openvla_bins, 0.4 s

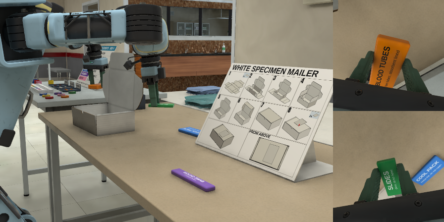R -39 -31 1304, 11 98 16, 16 -18 97, 31. L -319 -125 1779, 6 96 28, -88 -8 47, 53. Base. Camera 331, 0 -98 -17

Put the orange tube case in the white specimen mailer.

74 130 120 128 103 123 66 106 131 114 128 133 129 113 128 128 128
